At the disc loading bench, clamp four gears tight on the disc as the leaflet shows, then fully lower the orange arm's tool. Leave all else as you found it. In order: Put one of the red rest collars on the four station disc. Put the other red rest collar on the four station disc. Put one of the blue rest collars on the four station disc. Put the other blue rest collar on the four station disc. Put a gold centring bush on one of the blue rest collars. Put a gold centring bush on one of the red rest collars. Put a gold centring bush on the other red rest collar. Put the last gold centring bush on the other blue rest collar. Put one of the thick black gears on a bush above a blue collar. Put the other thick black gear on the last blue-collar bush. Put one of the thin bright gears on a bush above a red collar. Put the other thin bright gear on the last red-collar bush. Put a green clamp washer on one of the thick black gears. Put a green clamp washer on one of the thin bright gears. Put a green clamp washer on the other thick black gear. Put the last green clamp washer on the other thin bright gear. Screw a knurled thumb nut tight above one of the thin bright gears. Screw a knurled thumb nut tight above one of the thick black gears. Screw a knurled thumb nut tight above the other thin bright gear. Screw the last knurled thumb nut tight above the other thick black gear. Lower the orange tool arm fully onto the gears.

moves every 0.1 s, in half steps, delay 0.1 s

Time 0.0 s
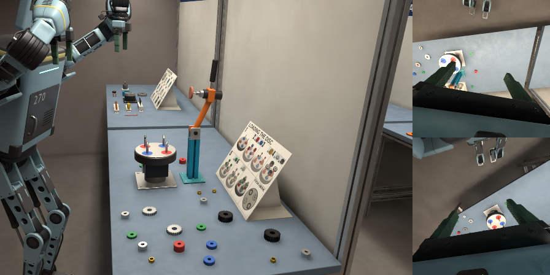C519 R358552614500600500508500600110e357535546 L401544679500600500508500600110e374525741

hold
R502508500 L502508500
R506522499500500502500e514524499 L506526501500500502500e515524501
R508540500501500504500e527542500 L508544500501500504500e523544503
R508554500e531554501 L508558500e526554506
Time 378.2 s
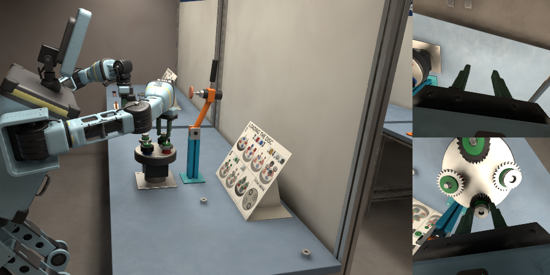C519 R457629633500600501408499539038e442588558 L402619684501600499473501596048e334588712

hold
hold
R500500502500514500500
R500500502500534500500
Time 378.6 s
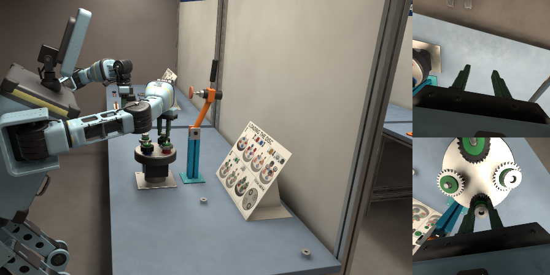C519 R457630633500600501408499540029e442588558 L402619684501600499473501596048e334588712

R500500500500558500500
R500500500500578500500
R502500500500590500500
R502500500500598500500
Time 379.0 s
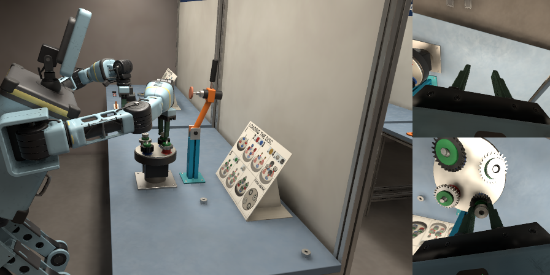C519 R457630633500600501436499577029e442588558 L402619684501600499473501596048e334588712

R502500500500604502500
R502500500500604502500
R502500500500604500500
R502500500500606500500
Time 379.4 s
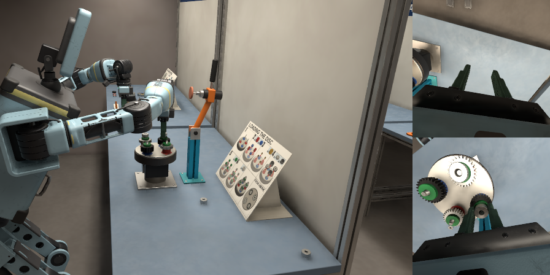C519 R457630633500600501507499600029e442588558 L402619684501600499473501596048e334588712

R502500500500604500500
R501500498500604500500
R501500498500606502500
R501500498500604502500
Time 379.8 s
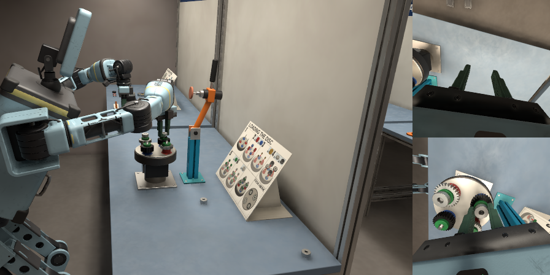C519 R457630633500600501575499566029e442587558 L402619684501600499473501596048e334588712

R501498496500604500500
R501498496498604500500
R499498496499604502500
R499498496499604502500
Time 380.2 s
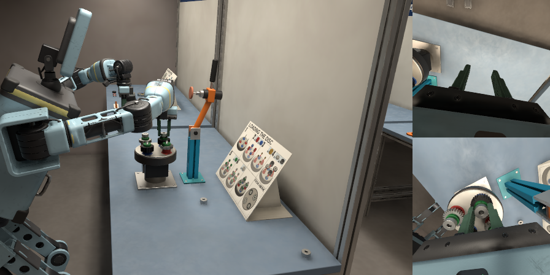C519 R457630633500600501600500494029e442587558 L402619684501600499473501596048e334588712

R499498496499604502500e499490496
R497498497500604502500
R497498497500604502500
R497498497500604502500
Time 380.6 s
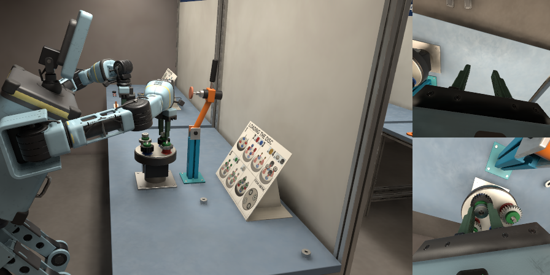C519 R457630633501600501567500426029e442586558 L402619684501600499473501596048e334589712

R495498497500604502500
R495498497501604504500
R495500497501604504500
R496500499500604502500
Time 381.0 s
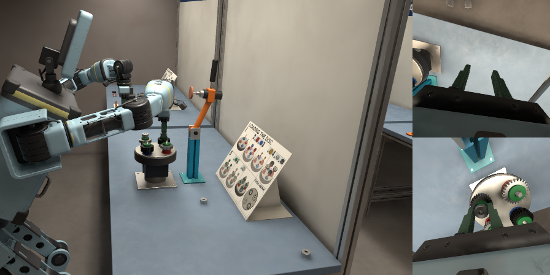C519 R458630633500600501496501400029e442585557 L402619684501600499473501596048e334589712

R496500499500604502500
R496500499500602502500
R496500501500598502500
R496498501500592502500
